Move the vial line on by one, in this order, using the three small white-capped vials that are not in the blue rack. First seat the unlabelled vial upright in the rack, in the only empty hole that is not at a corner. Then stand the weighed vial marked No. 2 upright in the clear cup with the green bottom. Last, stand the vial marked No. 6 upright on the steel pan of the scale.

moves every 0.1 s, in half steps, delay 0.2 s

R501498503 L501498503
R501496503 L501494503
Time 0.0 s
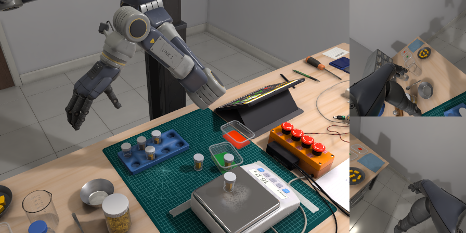C537 R347614467500600500417500445096t515488623i521606624m504606625r487607622l472604602e346591551 L448621414500600500583500555096t515512623i521394624m504394625r487393622l472396602e519626447

R501488503e500488500 L501486503e498488499
R501474503e500476500 L501476503e499476502
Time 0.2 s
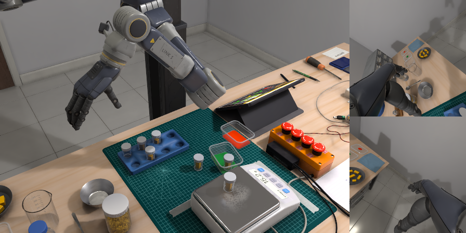C537 R347614467500600501417500445096t515488623i521606624m504606625r487607622l472604602e346591551 L448621414500600500583500555096t515512623i521394624m504394625r487393622l472396602e520625447

R500464504e500466500 L501464503e499466502
R502456505e500458500 L501454503e499456497
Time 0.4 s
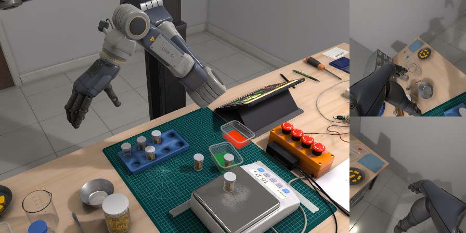C537 R347611466500600501417500445096t515488623i521606624m504606625r487607622l472604602e346588551 L448618414500600500583500555096t515512623i521394624m504394625r487393622l472396602e519623447

R501446503e501452498 L501446503e500448491
R501448503e499454497 L501448503e502450492
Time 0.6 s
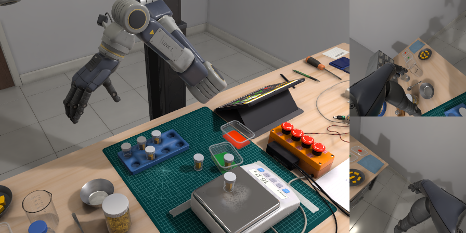C537 R347606467500600501417500445096t515488623i521606624m504606625r487607622l472604602e346584551 L448613414500600500583500555096t515512623i521394624m504394625r487393622l472396602e519618447

R501456503e501458498 L501454503e500456496
R501458503e500460500 L500458504e498460499
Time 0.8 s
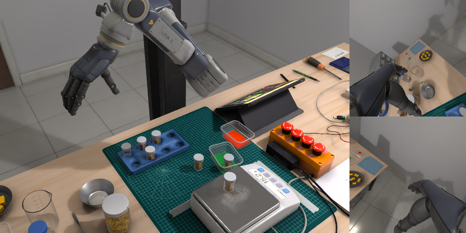C537 R347601467500600501417500445096t515488623i521606624m504606625r487607622l472604602e346578551 L448608414500600500583500555096t515512623i521394624m504394625r487393622l472396602e520612446

R501458503e500460500 L500458504e498460499
R501458503e500460500 L500458504e498460499
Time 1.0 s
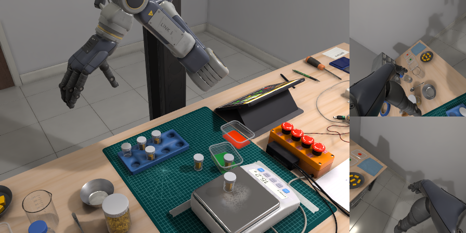C537 R347596467500600501417500445096t515488623i521606624m504606625r487607622l472604602e346574551 L448603414500600500583500555096t515512623i521394624m504394625r487393622l472396602e520608446

R501458503e500460500 L501458503e498460499
R501458503e500460500 L501458503e500460500
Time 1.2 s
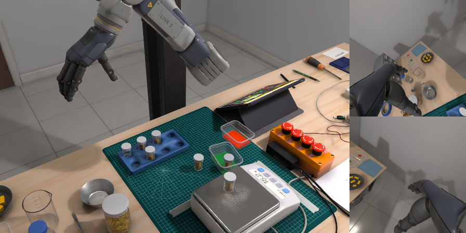C537 R347591467500600501417500445096t515488623i521606624m504606625r487607622l472604602e346569551 L448598414500600500583500555096t515512623i521394624m504394625r487393622l472396602e520603446

R500458504e500460500 L501458503e500460500
R500456504e500458500 L503456504e500458500
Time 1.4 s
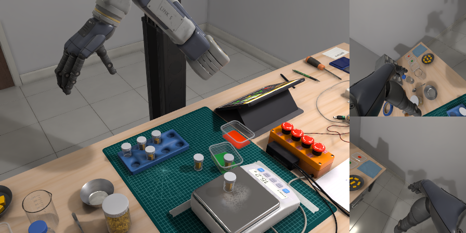C537 R347587466500600501417500445096t515488623i521606624m504606625r487607622l472604602e346565551 L448594414500600500583500555096t515512623i521394624m504394625r487393622l472396602e520599446

R503458504e500458500 L503456504e500458500
R503458504e500458500 L501458503e498458499
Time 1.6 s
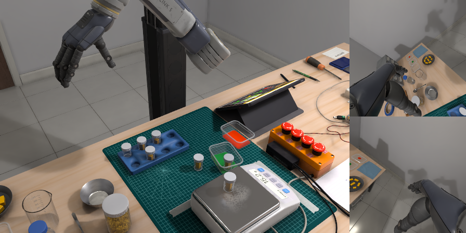C537 R347582467500600501417500445096t515488623i521606624m504606625r487607622l472604602e346560551 L448589414500600500583500555096t515512623i521394624m504394625r487393622l472396602e520594446

R501458503e500460500 L500458504e498460499
R500460504e500460500 L500460504e497460501
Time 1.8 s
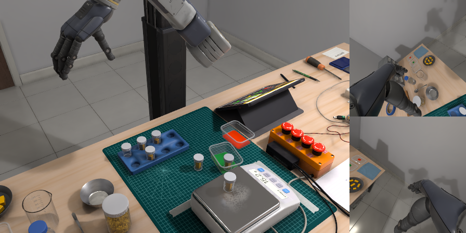C537 R347578467500600501417500445096t515488623i521606624m504606625r487607622l472604602e346555551 L448584414500600500583500555096t515512623i521394624m504394625r487393622l472396602e520589446

R501468503e501464503 L501468503e499466506
R501480503e499476502 L501478503e499478506
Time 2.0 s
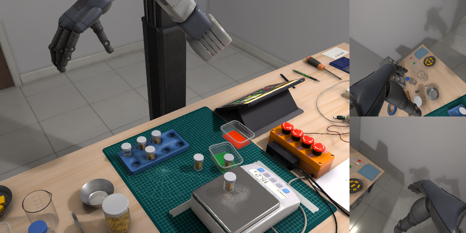C537 R347573467500600501417500445096t515488623i521606624m504606625r487607622l472604602e346551551 L448580414500600500583500555096t515512623i521394624m504394625r487393622l472396602e520585446

hold
R500496504
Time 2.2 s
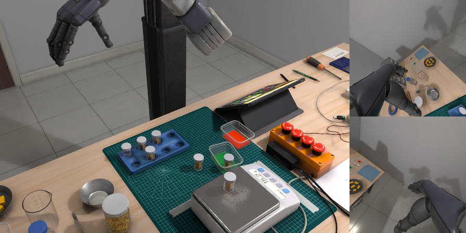C537 R347571466500600501417500445096t515488623i521606624m504606625r487607622l472604602e346548551 L448578414500600501583500555096t515512623i521394624m504394625r487393622l472396602e520582448

hold
R501496503
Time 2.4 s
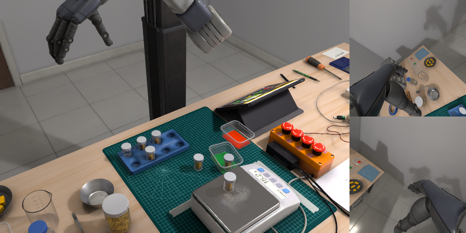C537 R347571467500600501417500445096t515488623i521606624m504606625r487607622l472604602e346548551 L448578414500600500583500555096t515512623i521394624m504394625r487393622l472396602e519582448

hold
hold
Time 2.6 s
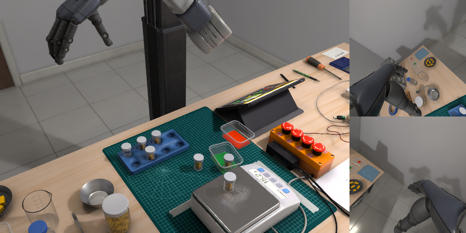C537 R347571467500600501417500445096t515488623i521606624m504606625r487607622l472604602e346548551 L448578414500600500583500555096t515512623i521394624m504394625r487393622l472396602e519582447

Lr500502500
Li501500500m501500500r500520501l501508504
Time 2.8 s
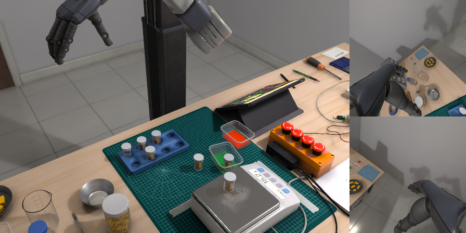C537 R347571466500600501417500445096t515488623i521606624m504606625r487607622l472604602e346548551 L448578414500600500583500555096t515512623i521394624m504394625r487393622l472396602e519582447

Li502500500r501552487l503537506
Lm502500500r502563457l507561486
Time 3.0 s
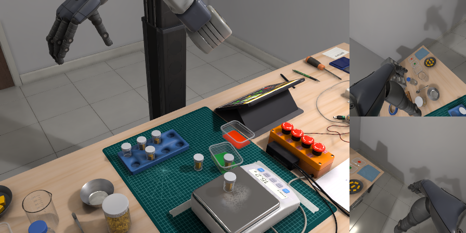C537 R347571467500600501417500445096t515488623i521606624m504606625r487607622l472604602e346548551 L448578414500600500583500555096t515512623i521394624m504394625r488398622l472397603e519582447

Li502500500r502544447l506556457
Lr502516459l505528452
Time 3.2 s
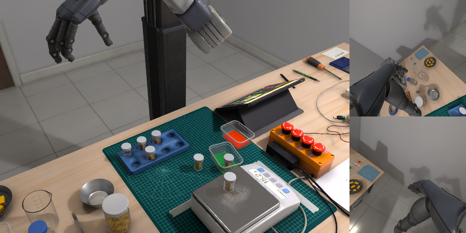C537 R347571466500600501417500445096t515488623i521606624m504606625r487607622l472604602e346548551 L448578414500600500583500555096t515512623i523395624m505394625r488444608l474433608e519582447

Lr501502486l501504471
Lr500500498l500499493
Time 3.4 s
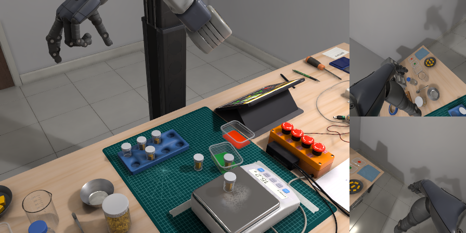C537 R347571466500600501417500445096t515488623i521606624m504606625r487607622l472604602e346548551 L448578414500600500583500555096t515512623i524395624m506394625r490460572l479463570e519582447

L503500504t500496501i500507501m500504500r500499497l500500497
L513512501500492500500t500488501i500515501m500512500l500500498
